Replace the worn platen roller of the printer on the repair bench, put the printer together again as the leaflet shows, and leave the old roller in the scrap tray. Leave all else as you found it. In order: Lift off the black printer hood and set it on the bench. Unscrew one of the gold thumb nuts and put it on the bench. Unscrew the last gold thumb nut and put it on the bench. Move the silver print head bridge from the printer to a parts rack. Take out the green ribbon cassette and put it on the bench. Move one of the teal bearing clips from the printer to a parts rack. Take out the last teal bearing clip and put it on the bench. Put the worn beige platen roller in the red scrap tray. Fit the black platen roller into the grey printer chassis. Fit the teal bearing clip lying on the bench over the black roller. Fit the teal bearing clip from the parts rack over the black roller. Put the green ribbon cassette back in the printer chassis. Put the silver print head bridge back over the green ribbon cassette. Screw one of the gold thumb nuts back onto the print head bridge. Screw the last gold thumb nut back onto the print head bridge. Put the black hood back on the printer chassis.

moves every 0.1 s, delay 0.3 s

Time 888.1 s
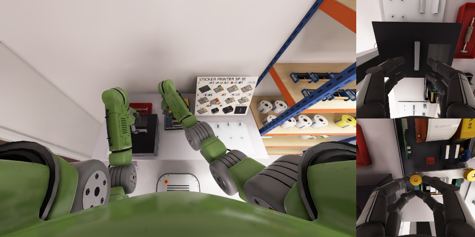C561 R484679359499600501600501501022t518482646i518520646m482506646r482494646e522616292 L436658324499600500499500600046t518531647i518469647m482469646r482531647e449619251 E500560

hold
R500499499500503500500
R499499499500509500500
R498499499500514500500
R499499499500515500500
R499499500500515500500
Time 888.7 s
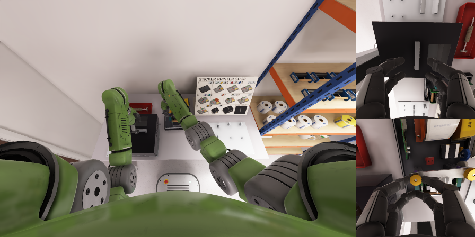C561 R483679359499600501600501498020t518483646i518519646m482506645r482494645e522616292 L436658324499600500499500600046t518531647i518469647m482469646r482531647e449619251 E500560

R499499500500516500500
R499499500501516500500
R499499500501515500500
R499499500500515500500
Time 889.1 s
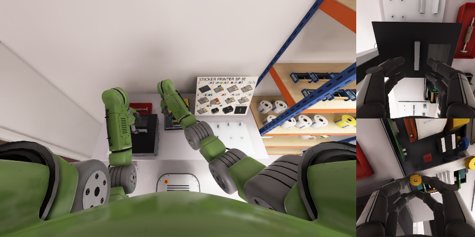C561 R483679360499600501597501477019t518483646i518519646m482506645r482494645e521616293 L436658324499600500499500600046t518531647i518469647m482469646r482531647e449619251 E500560

R499499500500516500500
R499499500500516500500
R499499500500515500500
R499499500500515500500
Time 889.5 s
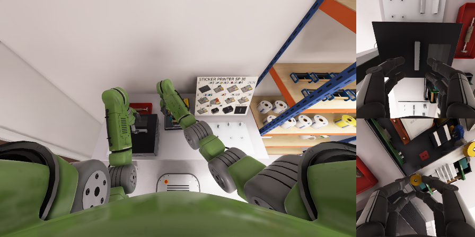C561 R482679360500600501590501456019t518483646i518519646m482506645r482494645e520616293 L436658324499600500499500600046t518531647i518469647m482469646r482531647e449619251 E500560

R499499500500515500500
R499499500500516500500
R499499500501516500500
R499499500501515500500
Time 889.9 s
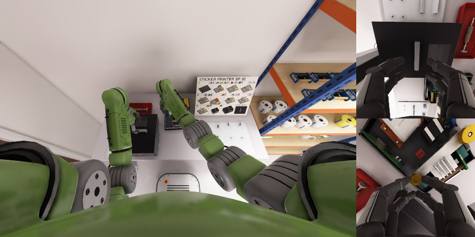C561 R481679360500600501578501437019t518483646i518519646m482506645r482494645e520616294 L436658324499600500499500600046t518531647i518469647m482469646r482531647e449619251 E500560

R499499500500515500500
R499499501500515500500
R500499501500516500500
R500499501500516500500
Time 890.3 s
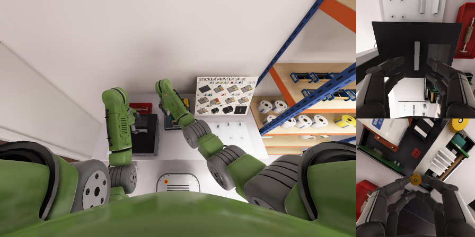C561 R480679361501600502562501422019t518483646i518518646m482506645r482494645e519616294 L436658324499600500499500600046t518531647i518469647m482469646r482531647e449619251 E500560

R500499501500515500500
R500499501500515500500
R500498501501515501500
R500498501501516501500
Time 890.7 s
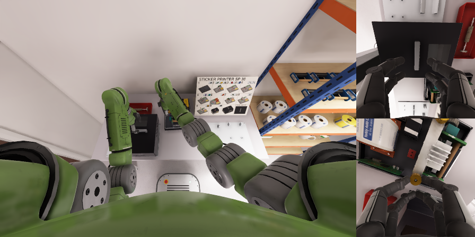C561 R479679362501600501543500410019t518483646i518518646m482506645r482494645e518615295 L436658324499600500499500600046t518531647i518469647m482469646r482531647e449619251 E500560

R501499501500516500500
R501499501500515500500
R501499501500515500500
R501499501500515500500
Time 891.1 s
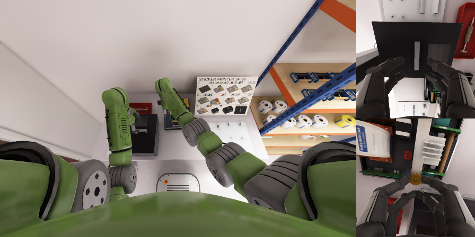C561 R479679363501600501522501402019t518483646i518518646m482506645r482494645e518615296 L436658324499600500499500600046t518531647i518469647m482469646r482531647e449619251 E500560

R501499502500516500500
R501499501500516500500
R501499501500515500500
R501499501500515500500
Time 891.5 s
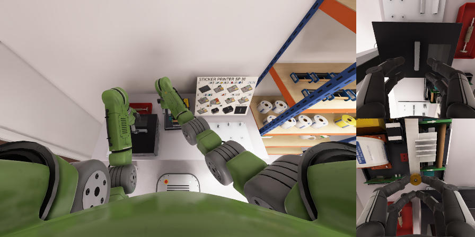C561 R479679364501600501501501400019t518483646i518518646m482506645r482494645e518615297 L436658324499600500499500600046t518531647i518469647m482469646r482531647e449619251 E500560

R502499501500515500500
R502499502501516500500
R502499502501516500500
R502499501500515500500
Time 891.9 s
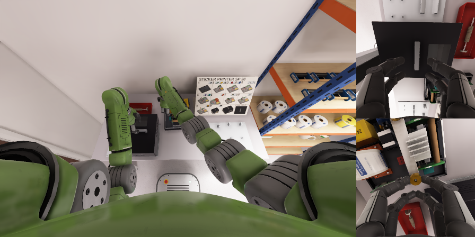C561 R479679365502600500478501402019t518483646i518518646m482506645r482494645e518614298 L436658324499600500499500600046t518531647i518469647m482469646r482531647e449619251 E500560

R502499501500515500500
R502499501500515500500
R502499501500515500500
R502499501500516501500
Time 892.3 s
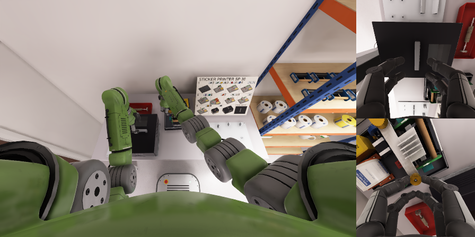C561 R480679366502600500457501410019t518483646i518518646m482506645r482494645e518614299 L436658324499600500499500600046t518531647i518469647m482469646r482531647e449619251 E500560

R502499500501516500500
R502499500501515500500
R502499500500515500500
R502499500500515500500
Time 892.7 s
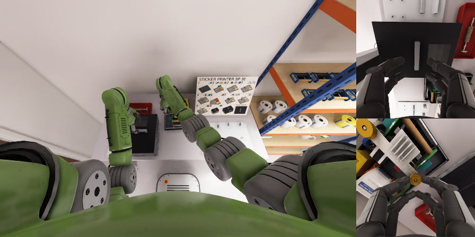C561 R480679367501600500438501421019t518483646i518518646m482506645r482494645e518613299 L436658324499600500499500600046t518531647i518469647m482469646r482531647e449619251 E500560

R503499500500515500500
R503499500500516500500
R503499500500516501500
R503499500500515501500
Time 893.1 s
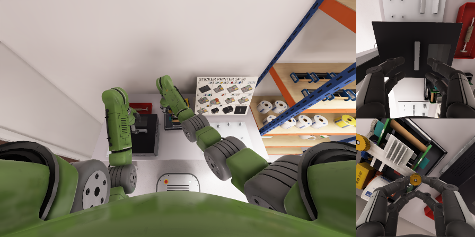C561 R481679368502600500423502436019t518483646i518518646m482506645r482494645e518614299 L436658324499600500499500600046t518531647i518469647m482469646r482531647e449619251 E500560

R503499500500515500500
R502499500500516500500
R502499500500516500500
R502499499500512500500
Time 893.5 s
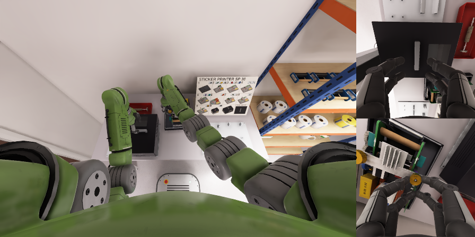C561 R482679368501600500411501455019t518483646i518518646m482506645r482494645e518614300 L436658324499600500499500600046t518531647i518469647m482469646r482531647e449619251 E500560

Ri499489496
hold
R500499499
hold
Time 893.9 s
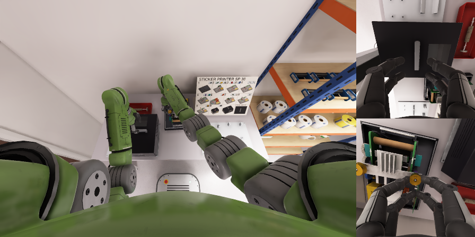C561 R482679369501600499404501473019t518482646i518518646m482506645r482494645e518614300 L436658324499600500499500600046t518531647i518469647m482469646r482531647e449619251 E500560

Rt500505498i500494498m500494497r500506497
Rt500501500i500500501m500499500r500501500
Rt500499500i500501500m500501500r500499500
Rt500499500i500502500m500502500r500498500
Rt500498499i500502499
Rt500498500i500503500m500503500r500497500
Rt500493500i500507500m500512500r500488500
Ri500505501m500515501r500486501
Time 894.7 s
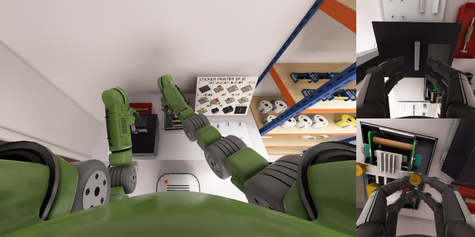C561 R482679369501600499404501473023t518480647i518519646m482507646r482492646e518614300 L436658324499600500499500600046t518531647i518469647m482469646r482531647e449619251 E500560

Rt500497500i500502501r500488501
Rt500502500i500499500
R501499499501497500500t500503500
R500499498501490500500i500499500
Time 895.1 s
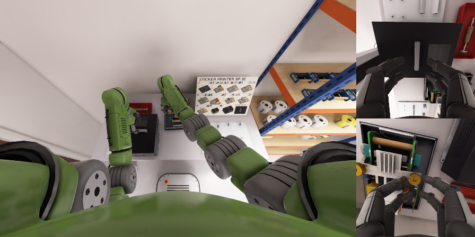C561 R482679369501600499404501473035t518474647i518525646m482517646r482483646e519614300 L436658324499600500499500600046t518531647i518469647m482469646r482531647e449619251 E500560

R499499497500483500500m500501500r500499500
R498499498500481500500
R498499498500481500500
R499499498500481500500
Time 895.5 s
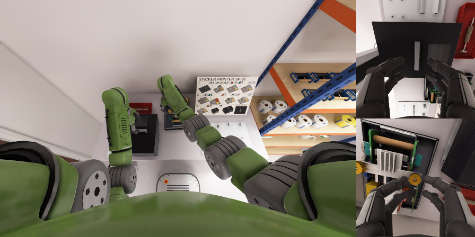C561 R482679369502600500406501467032t518476647i518524646m482523647r482477647e519614300 L436658324499600500499500600046t518531647i518469647m482469646r482531647e449619251 E500560

R499499497500481500500
R499499497500482500500
R499499497500482500500
R499499497500481500500
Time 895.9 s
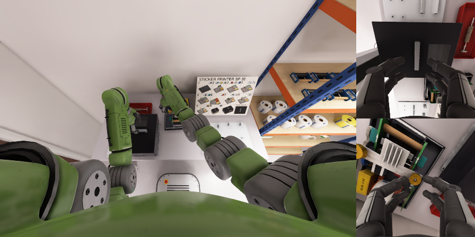C561 R481679368502600500418501443031t518476647i518524647m482524647r482476647e518613300 L436658324499600500499500600046t518531647i518469647m482469646r482531647e449619251 E500560

R499499496500481500500
R499499496500482500500
R499500496500482500500
R500500496500481500500
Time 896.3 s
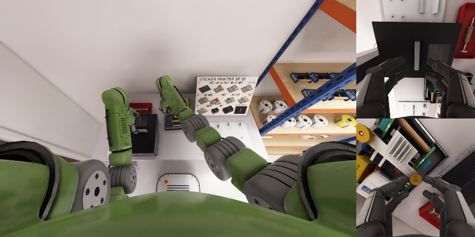C561 R480679367502600500436501423031t518476647i518524647m482524647r482476647e518613299 L436658324499600500499500600046t518531647i518469647m482469646r482531647e449619251 E500560

R500499496500481500500
R500499496500482500500
R500500496500482500500
R500500496500482500500
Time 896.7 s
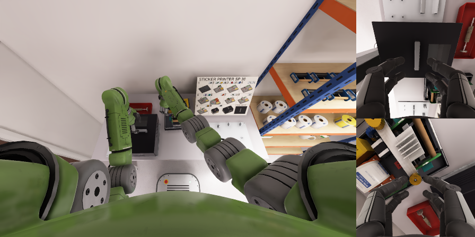C561 R479680366502600501459501409031t518476647i518524647m482524647r482476647e518614299 L436658324499600500499500600046t518531647i518469647m482469646r482531647e449619251 E500560

R500500496500482500500
R501500496500482500500
R501500496500482500500
R501500496500482501500
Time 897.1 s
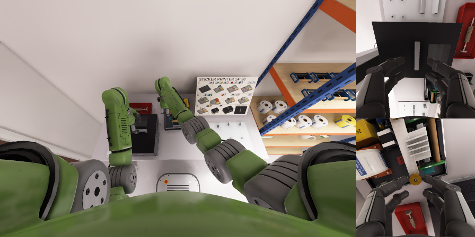C561 R479680365502600501484501401031t518476647i518524647m482524647r482476647e517614298 L436658324499600500499500600046t518531647i518469647m482469646r482531647e449619251 E500560

R501500496500482501500
R502500496500482500500
R503500496500482500500
R503500496500482500500
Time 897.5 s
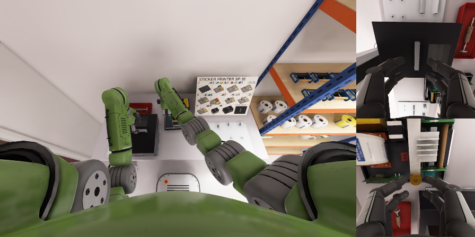C561 R479680364501600501510501401031t518476647i518524647m482524647r482476647e518615297 L436658324499600500499500600046t518531647i518469647m482469646r482531647e449619251 E500560

R502500497500486500500
R501499498500493500500
R501499498500498500500
hold
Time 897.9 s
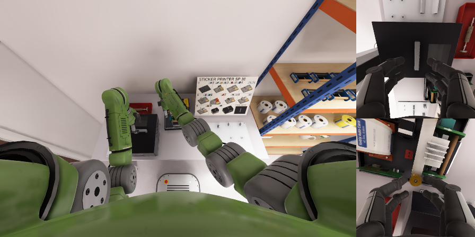C561 R479680362501600501535501406031t518476647i518524647m482524647r482476647e519616296 L436658324499600500499500600046t518531647i518469647m482469646r482531647e449619251 E500560

hold
hold
R502500499
hold
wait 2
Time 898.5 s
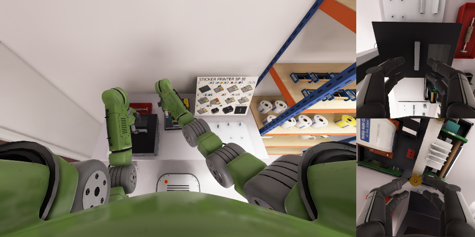C561 R479680362501600501541501409031t518476647i518524647m482524647r482476647e519616295 L436658324499600500499500600046t518531647i518469647m482469646r482531647e449619251 E500560

Rt500505500i500495500m500495500r500505500
hold
Rt500505500i500495500m500495500r500505500
Rt500505500i500495500m500495500r500505500
Rt500501500i500499500m500495500r500505500
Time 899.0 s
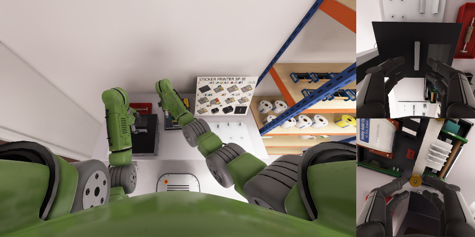C561 R480681362501600501541501409027t518479647i518522647m482522647r482479647e519616295 L436658324499600500499500600046t518531647i518469647m482469646r482531647e449619251 E500560

Rt500499500m500495500r500505500
Rm500495500r500505500
Rm500495500r500505500
R500499498m500495500r500505500
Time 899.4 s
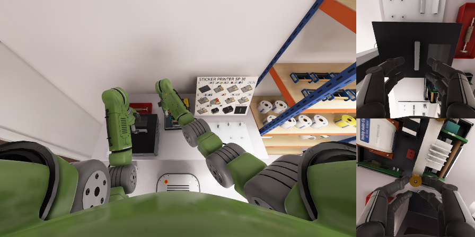C561 R480680362501600501541501409023t518481647i518520647m482516647r482484647e519616295 L436658324499600500499500600046t518531647i518469647m482469646r482531647e449619251 E500560

Rm500495500r500505500
Rm500494500r500505500
Rt500502499i500497499m500499499r500501499
Rt500514495i500480492m500483491r500517491
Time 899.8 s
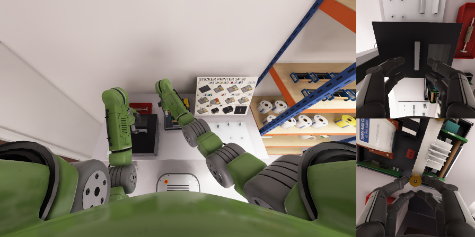C561 R479680362501600501541501409024t518480647i518520647m482510647r482490647e519616295 L436658324499600500499500600046t518531647i518469647m482469646r482531647e449619251 E500560

R501499499500502500500t500526488i500464481m500468479r500532479
R501499500500505500500t500533481i500455470m500460468r500540468
R501499501500508500500t500532482i500457471m500461469r500539469
R501498501500509500500i500456471
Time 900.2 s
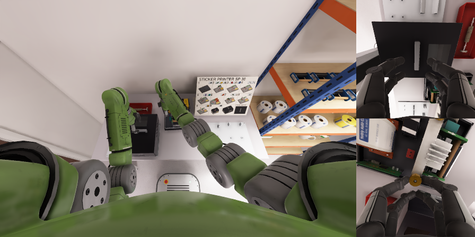C561 R479681362501600501541501409019t518482646i518518646m482505645r482495645e519616295 L436658324499600500499500600046t518531647i518469647m482469646r482531647e449619251 E500560

R501498500501509500500
R501498500501509500500
R501498500500509500500
R501498500500509500500
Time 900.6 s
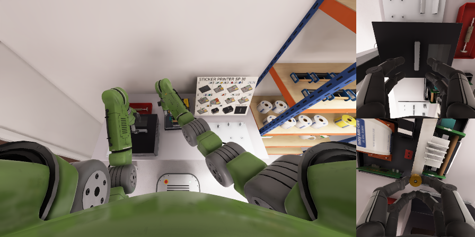C561 R479681363501600501531500405017t518484646i518517646m482505645r482495645e518615296 L436658324499600500499500600046t518531647i518469647m482469646r482531647e449619251 E500560

R501498500500509500500
R501498500500509500500
R501498500500510500500
R501498500501510500500
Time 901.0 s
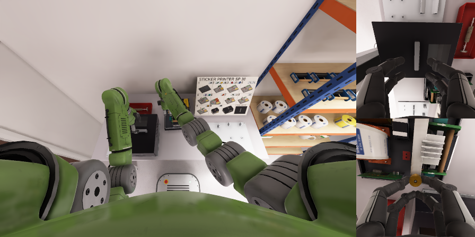C561 R479681363501600501518501402017t518483646i518517646m482505645r482495645e518615296 L436658324499600500499500600046t518531647i518469647m482469646r482531647e449619250 E500560

R501498500501509500500
R501498500500509500500
R501498500500509500500
R501498500500509500500
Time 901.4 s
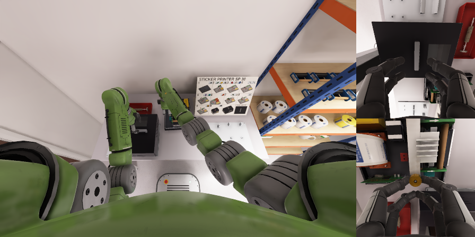C561 R479681364501600501505501400017t518483646i518517646m482505645r482495645e518615296 L436658324499600500499500600046t518531647i518469647m482469646r482531647e449619250 E500560

R501498500500509500500
R502498500500509500500
R502498500501509500500
R502498500501509500500
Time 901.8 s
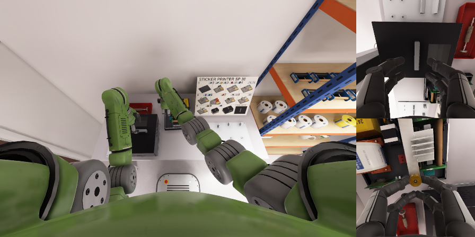C561 R479681364501600501492501400017t518483646i518517646m482505645r482495645e518615297 L436658324499600500499500600046t518531647i518469647m482469646r482531647e449619250 E500560

R502498500500509500500
R502498500500509500500
R502498500500507500500
R501498499500504500500
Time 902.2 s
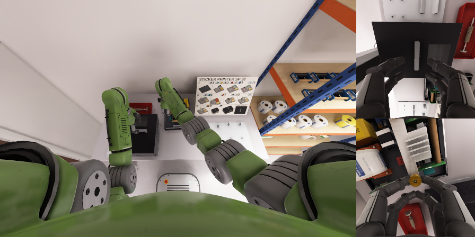C561 R479681365501600501480501402017t518483646i518517646m482505645r482495645e518615297 L436658324499600500499500600046t518531647i518469647m482469646r482531647e449619250 E500560

hold
hold
hold
hold
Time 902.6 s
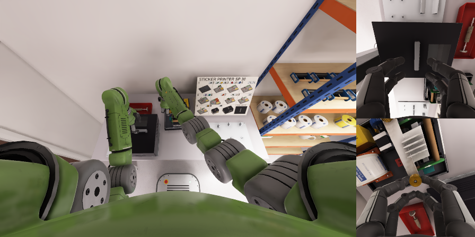C561 R479681365501600501471501404017t518483646i518517646m482505645r482495645e518614298 L436658324499600500499500600046t518531647i518469647m482469646r482531647e449619250 E500560

R501497498
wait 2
Rt500524488i499465481m500469479r500531479
Rt500509497i500487496m500488495r500512495
Rt500499500i500500501m500501500r500499500
Rt500499500i500501500
Rt500499499i500501499m500501499r500499499
Rt500499499i500502499m500501499r500499499
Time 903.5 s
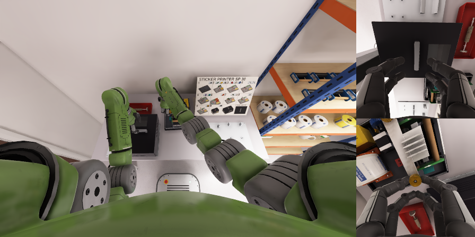C561 R479680365501600501472501404018t518483646i518517646m482505645r482495645e518615298 L436658324499600500499500600046t518531647i518469647m482469646r482531647e449619250 E500560

Rt500495499i500505499m500507500r500493500
Rt501492500i500507500m500514501r500486501
Rt501495501i500504500m500514501r500486501
Rt500499501i500501500m500510501r500490501
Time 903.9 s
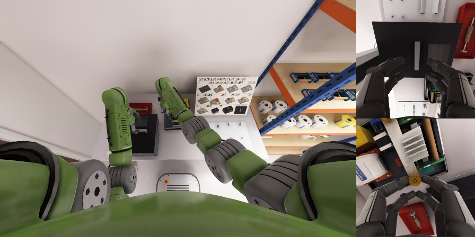C561 R479680365501600501471501404023t518480646i518519646m482507645r482493645e518614298 L436658324499600500499500600046t518531647i518469647m482469646r482531647e449619251 E500560

Rt500503501
Rt500503500
hold
hold
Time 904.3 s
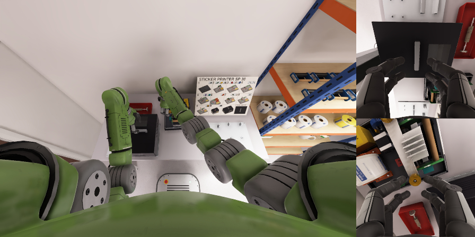C561 R479680365501600501471501404035t519474646i518525646m482521646r482479646e518614298 L436658324499600500499500600046t518531647i518469647m482469646r482531647e449619251 E500560

hold
hold
hold
R502500499
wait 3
R500499498500496500500
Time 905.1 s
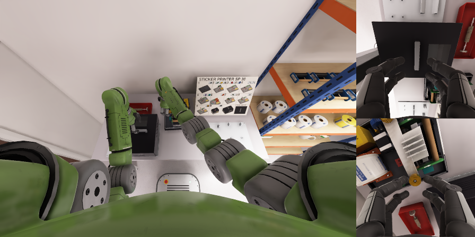C561 R479680365501600501471501404032t518476646i518524646m482523646r482477646e518614298 L436658324499600500499500600046t518531647i518469647m482469646r482531647e449619251 E500560

R500499497500488500500
R500499496500482500500
R500499496500480500500
R500499496501480500500
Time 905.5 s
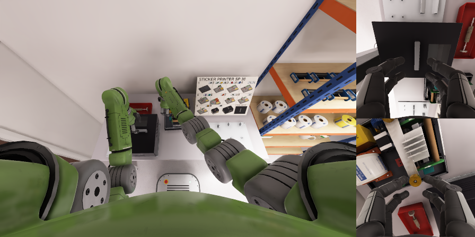C561 R479680365501600500475501403032t518476646i518524646m482523646r482477646e518614298 L436658324499600500499500600046t518531647i518469647m482469646r482531647e449619251 E500560

R501500496500480500500
R502500495500480500500
R502499496500480500500
R502499495500480500500
